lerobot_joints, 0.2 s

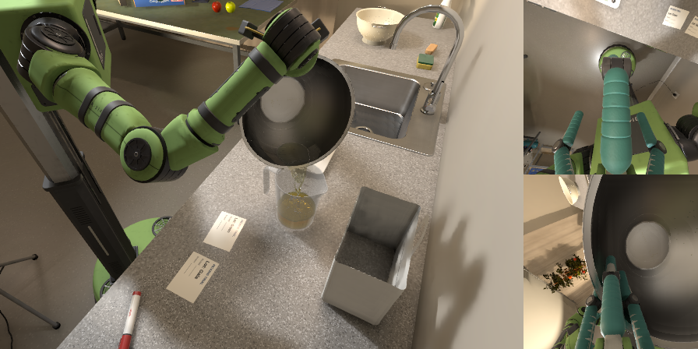R joints 55 56 -13 83 107 -91 36, 540 -303 378, 39 76 -52, -4 -55 -84, 24. L joints 123 3 -75 83 -57 109 -90, 346 -57 450, 0 0 -100, 0 -100 0, 102. Torso joints 855. Camera 274 -881 673, 22 67 -71, 95 -31 0
{"right_j1.pos": 55.0, "right_j2.pos": 56.4, "right_j3.pos": -13.1, "right_j4.pos": 83.4, "right_j5.pos": 107.1, "right_j6.pos": -90.8, "right_j7.pos": 35.9, "right_grip.pos": 24, "left_j1.pos": 123.2, "left_j2.pos": 3.2, "left_j3.pos": -74.6, "left_j4.pos": 82.7, "left_j5.pos": -57.4, "left_j6.pos": 108.5, "left_j7.pos": -90.3, "left_grip.pos": 100, "t1.pos": 855.2}

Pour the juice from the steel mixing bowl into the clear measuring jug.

{"right_j1.pos": 54.4, "right_j2.pos": 56.7, "right_j3.pos": -11.6, "right_j4.pos": 81.1, "right_j5.pos": 109.1, "right_j6.pos": -91.2, "right_j7.pos": 34.7, "right_grip.pos": 0, "left_j1.pos": 123.2, "left_j2.pos": 3.3, "left_j3.pos": -74.6, "left_j4.pos": 82.8, "left_j5.pos": -57.4, "left_j6.pos": 108.5, "left_j7.pos": -90.2, "left_grip.pos": 100, "t1.pos": 855.3}
